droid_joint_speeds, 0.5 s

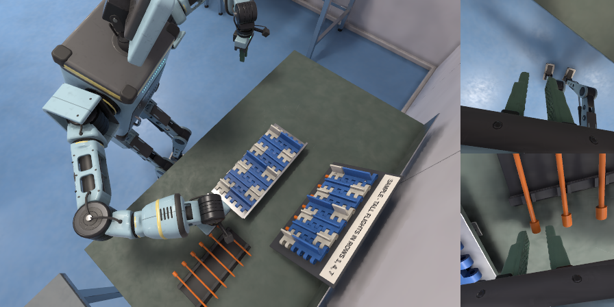R joints 115 57 -89 90 -92 88 -126, 546 -369 40, 0 0 -100, -34 -94 0, 24. L joints 139 72 -100 126 -79 94 -126, 394 330 132, 0 -1 -100, 0 -100 1, 24. Torso joints 398. Base. Camera 661 -503 962, -16 40 -90, 93 36 -1

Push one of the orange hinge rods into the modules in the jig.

[-0.03, -0.01, -0.01, -0.01, -0.02, -0.03, 0.00, 1.00, 0.00, 0.00, 0.00, 0.00, 0.00, 0.00, 0.00, 0.78, 0.000, 0.000, 0.000, 0.000]
